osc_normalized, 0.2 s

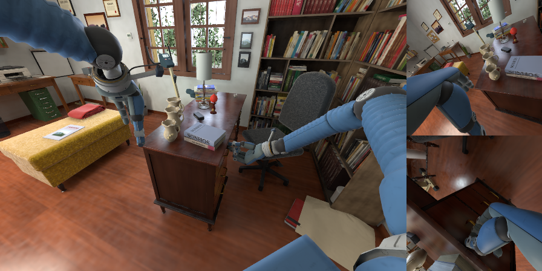R 775 -510 141, 67 73 8, 17 -5 -98, 0, tips 43 65 197, 37 88 197, 10 51 133, -16 44 126. L 680 -5 440, 0 0 -100, -100 0 0, 154, tips 26 17 196, 37 -167 198, 7 -168 200, -22 -169 194. Camera 102 -39 731, 78 -33 -53, -38 -92 0

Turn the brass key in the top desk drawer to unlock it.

[-0.003, 0.000, -0.001, 0.011, 0.011, -0.001, 1.00, 0.000, 0.000, 0.000, 0.000, 0.000, 0.000, 0.000, 0.000, 0.000, 0.000, 0.000, 0.000, 0.000, 0.000, 0.000, 0.000, 0.000, 0.000, -1.00, 0.000, 0.000, 0.000, 0.000, 0.000, 0.000, 0.000, 0.000, 0.000, 0.000, 0.000, 0.000]
